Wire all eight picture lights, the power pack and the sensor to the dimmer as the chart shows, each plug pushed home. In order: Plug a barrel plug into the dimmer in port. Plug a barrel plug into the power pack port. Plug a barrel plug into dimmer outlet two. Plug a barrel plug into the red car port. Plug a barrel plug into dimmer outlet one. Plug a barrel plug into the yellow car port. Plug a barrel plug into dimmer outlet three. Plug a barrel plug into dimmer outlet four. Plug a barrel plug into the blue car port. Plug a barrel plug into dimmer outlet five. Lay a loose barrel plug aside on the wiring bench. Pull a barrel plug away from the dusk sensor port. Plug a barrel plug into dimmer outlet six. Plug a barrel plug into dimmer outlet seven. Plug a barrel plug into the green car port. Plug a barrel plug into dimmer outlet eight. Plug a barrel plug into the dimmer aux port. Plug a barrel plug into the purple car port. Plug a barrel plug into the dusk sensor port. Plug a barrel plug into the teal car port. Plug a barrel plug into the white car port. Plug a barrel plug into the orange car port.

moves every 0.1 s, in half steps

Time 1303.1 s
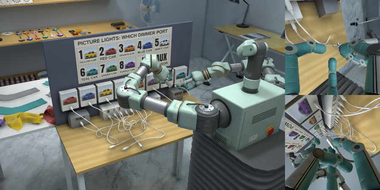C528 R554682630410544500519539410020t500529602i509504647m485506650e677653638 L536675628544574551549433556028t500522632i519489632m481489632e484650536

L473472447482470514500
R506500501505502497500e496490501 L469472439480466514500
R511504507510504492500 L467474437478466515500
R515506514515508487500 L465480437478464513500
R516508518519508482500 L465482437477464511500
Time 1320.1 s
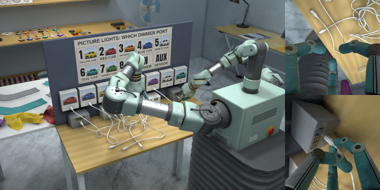C528 R561719661462579549530560426017t500528602i509506647m492506647e643635638 L491676559499600500450500587028t500522632i519489632m481489632e475630492

Ri491494498m504494497
R498498508i489491496m505491496
Ri488488493m507489494
Ri487487490m509487492
hold
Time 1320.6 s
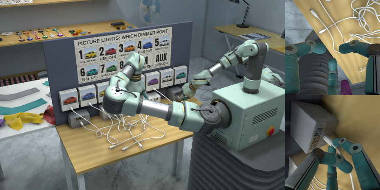C528 R562719661463579548530560426015t500528600i507504648m490503647e643635638 L491676559499600499450500587028t500522632i519489632m481489632e475630492

hold
R496494507
R497494503t500501502i499502499m505502500
R500496500m508504500
R500496498t500501500i498504498m510505499
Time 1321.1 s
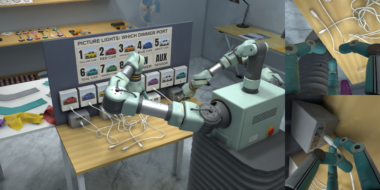C528 R561719661462578549530561426018t500529602i510506648m492506648e643635638 L491677559499600499450500587028t500522632i519489632m481489632e475630492

R503500497t500500499i495501497m511502498
Ri491498496m511499496
Ri487495494m510497494
hold
hold
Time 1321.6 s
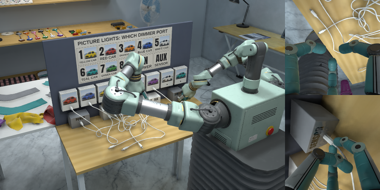C528 R561719660462578549530561426016t500528601i510505647m493505647e644636638 L491677559499600499450500587028t500522632i519489632m481489632e475630492

Rt500500502i495499499m500498499
Ri493498498m501498498
Rt500500501i508506499m491505499
Ri509506499m492507499
Rt500500498m493508499
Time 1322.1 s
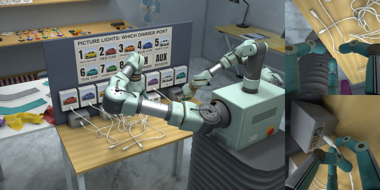C528 R562719660462578549530561426026t500528603i515509646m485509646e644636638 L491677559499600499450500587028t500522632i519489632m481489632e475630492

Ri508504500m493506500
Ri503501500m497501500
Ri501500500
Ri499500500
Rt500500501
hold
Rt500500501
Rt500500501
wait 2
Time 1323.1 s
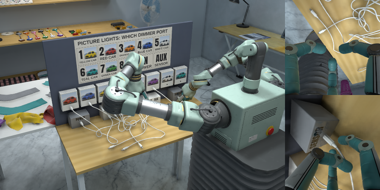C528 R561719660462578549530561426032t500529602i519511646m481511646e644636638 L491677559499600499450500587028t500522632i519489632m481489632e475630492

R507486497
R510474494
R514456491
R516444485500500502500
R511428472497496505500e527456492
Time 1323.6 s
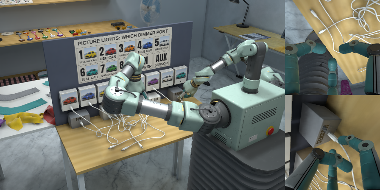C528 R563711659461578549529561426032t500529603i519511646m481511646e647631637 L491677559499600499450500587028t500522632i519489632m481489632e475630492

R502420455493492511500
R492420439489488520500
R485428431485486527500e546486498
R479438430483484531500
R477446431483484531500
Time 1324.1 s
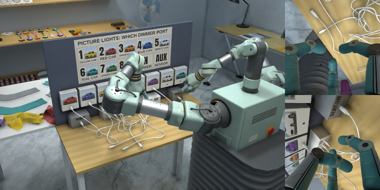C528 R561696646446575539527559424032t500529602i518511646m481511646e656625636 L491676559499600499450500587028t500522632i519489632m481489632e475629492

R476450433481482530500
R478450433479482530500
R480448436479482530500
R483446439477482530500e533518501
R486448443477482528500
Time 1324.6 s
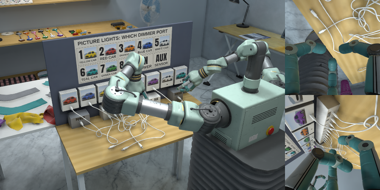C528 R554684629424563516525551418032t500529602i518511646m481511646e664629637 L491677559499600499450500587028t500522632i519489632m481489632e475629492

R487448448475482527500
R489452450475482527500
R488456454475484527500m500499500
R490462463478486524500
R492472472481488518500
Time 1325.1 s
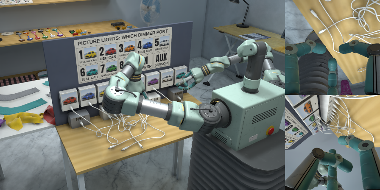C528 R551674619413549496526540412032t500529602i518511646m481510646e670635638 L491677559499600499450500587028t500522632i519489632m481489632e475629492

R497482485
R500492492495496505500
hold
hold
hold
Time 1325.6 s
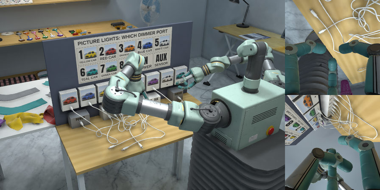C528 R551672618411545492527538411032t500529603i518511646m481510646e671636638 L491677559499600499450500587028t500522632i519489632m481489632e475629492

L488510489500498500500
L472524479500496500500
L452546468500494500500
L441558462500492500500
L438568459500492500500
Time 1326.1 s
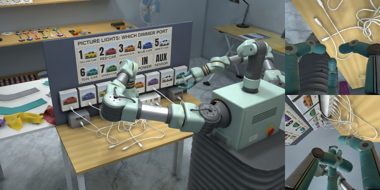C528 R551672618411545492527538411032t500529602i518511646m481510646e671636638 L482685553500600499447500585028t500522632i519489632m481489632e474634485

L440572459500492500500
L443576462500494500500
L446580465500494502500
L450582468
L454584469
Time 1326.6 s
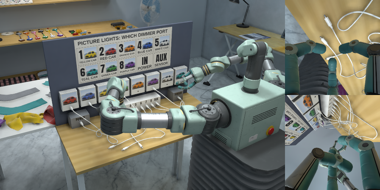C528 R551672617411546492527538412032t500529602i518511646m481510646e671636638 L469704545500600499443501582028t500522632i519489632m481489632e474643476

L459588472
L465588475
L473580482502500500500
L479564485
L490536491
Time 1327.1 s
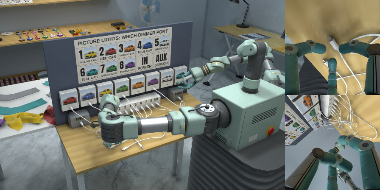C528 R551672617411546492527538412032t500529603i518511646m481510646e671636638 L461722541500600499443501582028t500522632i519489632m481489632e474650473

L497514495
hold
hold
hold
L502508500500498500500
L502518500500496500500
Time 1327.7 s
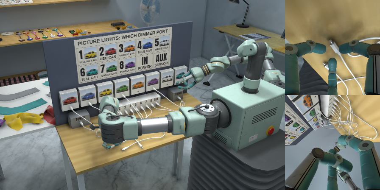C528 R551672617411546492527538412032t500529603i518511646m481510646e671636638 L461724540500600500443500582028t500522632i519489632m481489632e474651472

L502522500500496500500
L500516500
L500510500
L502504500
hold
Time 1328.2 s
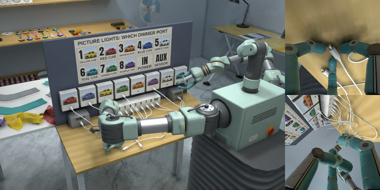C528 R551672617411546492527538412032t500529602i518511646m481510646e671636638 L461728541500600500442500581028t500522632i519489632m481489632e474652473

hold
hold
hold
L502498499
hold
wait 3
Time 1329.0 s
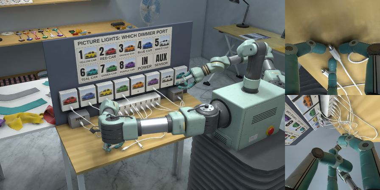C528 R551672617411546492527538412032t500529603i518511646m481510646e671636638 L461728541500600500442500581028t500522632i519489632m481489632e474652473

L502498499
hold
hold
L502498499
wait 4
L502498500
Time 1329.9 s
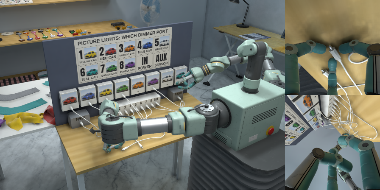C528 R551672617411546492527538412032t500529602i518511646m481510646e671636638 L461729541500600500442500581028t500522632i519489632m481489632e474653473

hold
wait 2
Lt500494500i496502500m504503500
hold
Li496502500
Lt500496500i496503500m504502500
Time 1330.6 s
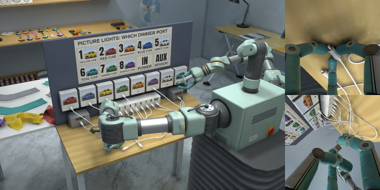C528 R551672617411546492527538412032t500529603i518511646m481510646e671636638 L461729541500600500442500581019t500517632i516491632m485491632e474653473

Li496503500m502501500
Lt500502500i499501500m499500500
L502498499t500500499i498501498m502502498
Lt500498498i496502497m504503497
L502494499t500498499i499501499m503502499
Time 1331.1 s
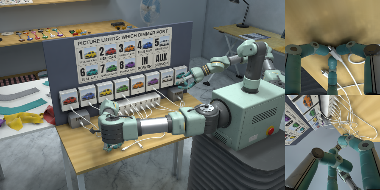C528 R551672617411546492527538412032t500529603i518511646m481510646e671636638 L461729541500600500442500581015t500517632i513492632m487493631e474653473

L502486499
L502478499i500502500
L502474500t500497499i499502499
L502474500
L502474500i498502499
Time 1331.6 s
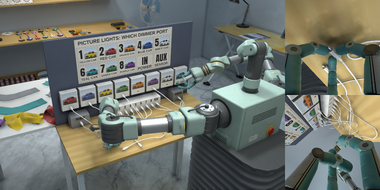C528 R551672617411546492527538412032t500529602i518511646m481510646e671636638 L461725541500600500442500581015t500516632i514492632m488492632e474652473

L502478499m501502499
hold
hold
hold
L504480501
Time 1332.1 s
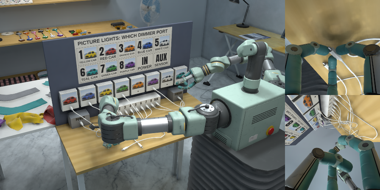C528 R551672617411546492527538412032t500529602i518511646m481510646e671636638 L461723540500600500442500581015t500516632i513492632m487493632e474651472

L504462501
L503442503e501478504
L505430503
L505422503500502500500
L507420506500504500500
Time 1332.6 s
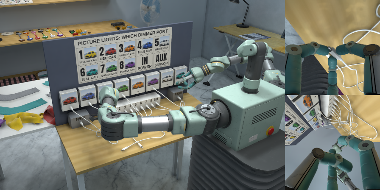C528 R551672617411546492527538412032t500529603i518511646m481510646e671636638 L461709541500600500442500582015t500516632i513492632m487493632e475647472

L507420506
L508420508498504500500
L512422511500506502500
L517424514500508502500
L525426518501510502500
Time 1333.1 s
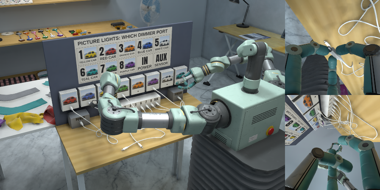C528 R551672617411546492527538412032t500529602i518511646m481510646e671636638 L463692544499600500446499584015t500516632i513492632m487493632e475641474

L530428521503512503500
L535434525505512503500
L540438530507514504500
L544442533509516504500
L548446534509516504500e502470525
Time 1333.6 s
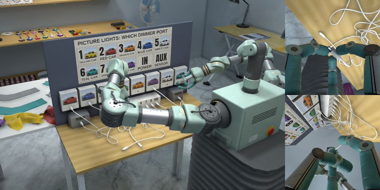C528 R551672617411546492527538412032t500529602i518511646m481510646e671636638 L471678550496600505456493589015t500516632i513492632m487493632e475635478

L549450536509518504500
L551456538510520502500
L554462541512522503500
L556470544514522503500
L557476548516524504500
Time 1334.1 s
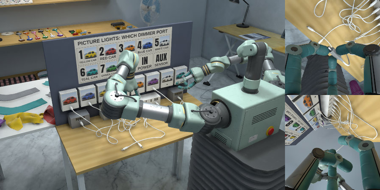C528 R551672618411546492527538412032t500529603i518511646m481510646e671636638 L483670560495599515471484594015t500516632i513492632m488493632e475630484

L556480550516526504500
L556482552516526504500
L556484552516526502500
L556486552518528502500
L556486552518528500500
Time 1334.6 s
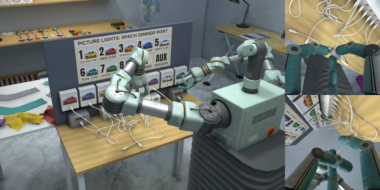C528 R551672618411546492527538412032t500529603i518511646m481510646e671636638 L495667573497596528492472596015t500516632i513492632m488493632e475629492

L556488552518528500500
L554492551517528498500
L547494546516524500500
L537498537513520499500t500497498i499503499m500502500
L522498521508512500500
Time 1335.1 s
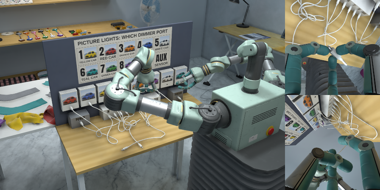C528 R551672618411546492527538411032t500529602i518511646m481510646e671636638 L505666584503592539509461592015t500516632i513492632m487493632e475630499

hold
hold
hold
hold
L508502508504506499500
L518508521509512498500
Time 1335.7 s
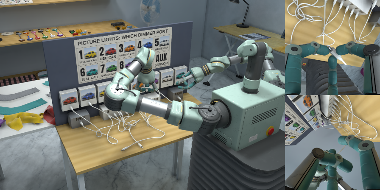C528 R551672618411545492527538412032t500529602i518511646m481510646e671636638 L505666585504592540510460591015t500516632i513492632m487493632e475631500

L527516533513520497500
L533520543517524498500
L537522545517526496500
L536524547518526494500e498528524
L536524547518526494500
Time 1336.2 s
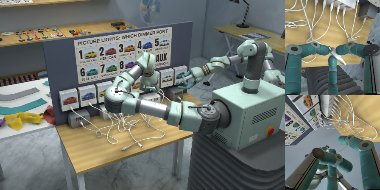C528 R551672618411546492527538411032t500529603i518511646m481510646e671636638 L513671595515586549525449582015t500516632i513492632m487493632e474637504

L538524548518526494500
L539526546516526493500
L539524546514524493500
L539524546514522493500
L539526546514522493500
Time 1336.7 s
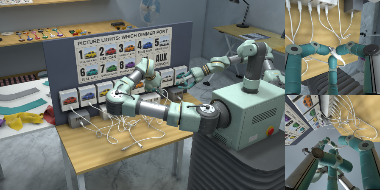C528 R551672618411546492527538411032t500529602i518511646m481510646e671636638 L521677606529579554537439570015t500516632i513492632m487493632e475644512

L539526546514522491500
L537526545512522491500
L532522540510518492500
L528516531507514496500
L518508519507508497500
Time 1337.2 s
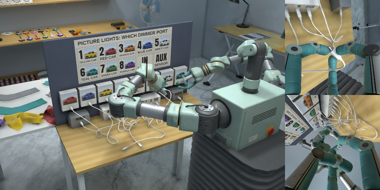C528 R551672618411546492527538411032t500529602i518511646m481510646e671636638 L529682616542572555543431558015t500516632i513492632m487493632e477652520

hold
hold
hold
hold
hold
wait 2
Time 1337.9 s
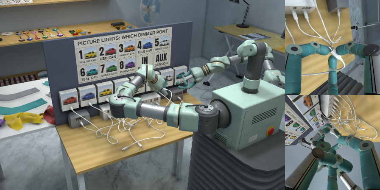C528 R551672618411545492527538411032t500529602i518511646m481510646e671636638 L530683617543571556544430556015t500516632i513492632m487493632e477653521

L501498496
hold
hold
hold
R493502496e487500503
R481508495501498502500
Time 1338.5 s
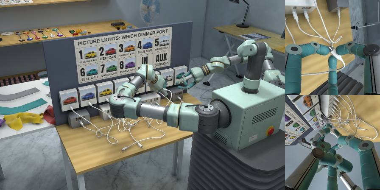C528 R550673618411545492527538412032t500529602i518511646m481510646e671636638 L530683617543571556544430556015t500516632i513492632m487493632e477653520

R468514495503496505500 Lm501502498
R462520495505496505500
R458520496
R456518496501498502500e452518505
R455516498
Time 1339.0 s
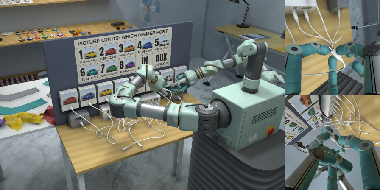C528 R541677617410543490529540413032t500529603i518511646m481510646e662641639 L530683617543571556544430556014t500516632i513492632m487493631e477653520

R457516498
R461512499
R469510499
R484506500
hold
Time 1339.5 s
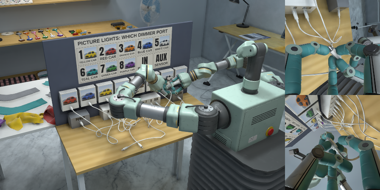C528 R533680617410543490529540413032t500529603i518511646m481510646e654644640 L530683617543571556544430556014t500516632i513492632m487493631e477653520

hold
hold
R501496496
R499496494 Lm500502500
hold
hold
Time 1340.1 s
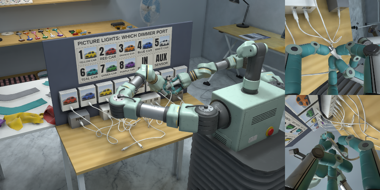C528 R533680617410543490529540413032t500529602i518511646m481510646e653645640 L530683617543571556544430556015t500516632i513492632m487493632e477653520

hold
Ri495497501m505498501
hold
Rm505498501
Ri495497500m505497500
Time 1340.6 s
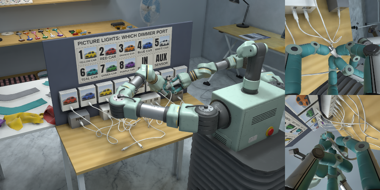C528 R533680617410543490529540413026t500529602i514508647m485509648e653645640 L530683617543571556544430556015t500516632i513492632m487493632e477653520

Ri495497500m505497500
Ri495497500
Ri495497499m505497500
Ri494497499m505497500
Ri493497498m506497499
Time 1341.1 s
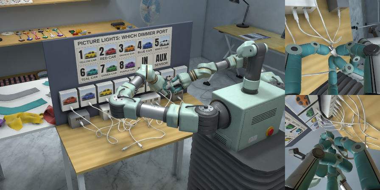C528 R533680617410543490529540413022t500529603i511506649m487507650e654645640 L530683617543571556544430556015t500516632i514492632m487493632e477653520

Ri492497497 Lm501502499
Ri489496495 Lt500496498i498503499
Ri489496494 Li497503498
Lm501503499
Lt500497498i498502498m501502499
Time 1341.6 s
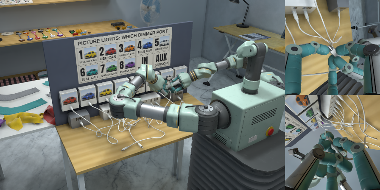C528 R533680617410543490529540413021t500529603i509505648m486506650e654645640 L530683617543571556544429556014t500516632i514492632m488493632e477653520

R500496498 Lt500499500i499501500m500501500
Lt500501500i501500500m499499500
Lt500502500i502499500m498499500
Lt500504500i503498500m496498500
Lt500504500i504498499m495498500
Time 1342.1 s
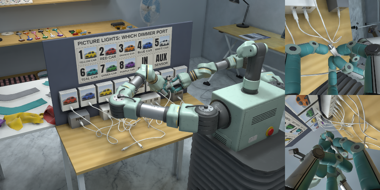C528 R533680617410543490529540413020t500529603i509504647m485506650e653644640 L530683617543571556544430556020t500519632i516491633m486492632e477653520

Lt500505500i504498500m495497501
hold
Lt500501500
hold
hold
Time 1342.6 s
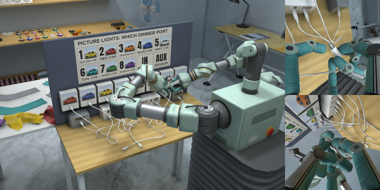C528 R533680617410543490529540413020t500529602i508503646m485506651e653644640 L530683617543571556544430556028t500522632i519489633m482489633e477653520

hold
hold
hold
hold
L495496503
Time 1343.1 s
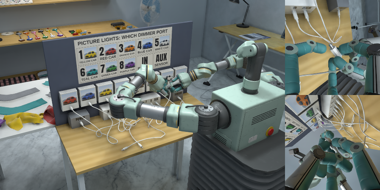C528 R533680617410543490529540413020t500528603i508502646m485506651e653644640 L530683617543571556544430556028t500522632i519489633m482489633e477653520

L488496507
L478496513
L472494514
L471488510
L470482503
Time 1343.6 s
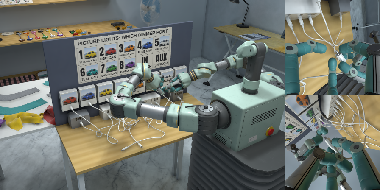C528 R533680617410543490529540413020t500529602i508502646m485506651e653645640 L524682620543571556544430556028t500522632i519489633m482489633e477653521

L473476494
L474472488
L477470482
L482470481
L488472483
